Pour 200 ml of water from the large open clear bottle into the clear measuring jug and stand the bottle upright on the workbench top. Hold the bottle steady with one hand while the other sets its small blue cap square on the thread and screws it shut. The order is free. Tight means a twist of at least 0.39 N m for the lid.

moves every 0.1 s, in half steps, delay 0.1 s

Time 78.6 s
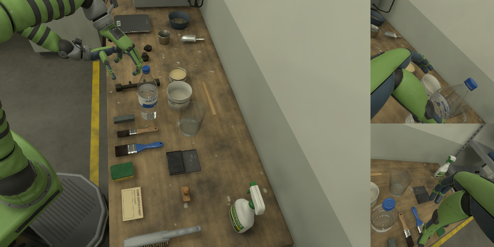C556 R457656417500600500583500444080t515494644i523589643m506588643e386591348 L448687446580534451447500415118t516528641i523389644m506389644e317611440

hold
hold
hold
hold
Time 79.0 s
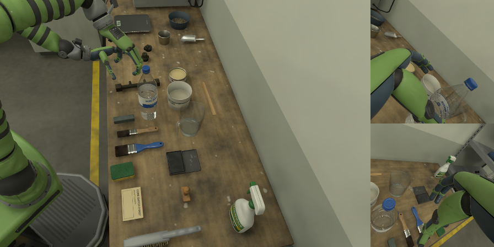C556 R457656417500600500583500444080t515494644i523589643m506588643e386591348 L448687446580534451447500415118t516528641i523389644m506389644e317611440

hold
hold
hold
hold
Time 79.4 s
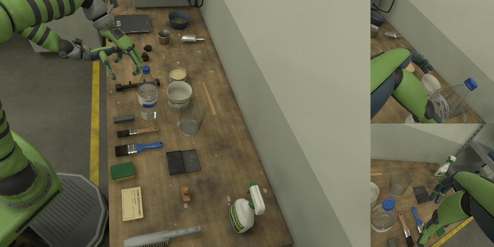C556 R457656417500600500583500444080t515494644i523589643m506588643e386591348 L448687446580534451447500415118t516528641i523389644m506389644e317611440

hold
hold
hold
hold
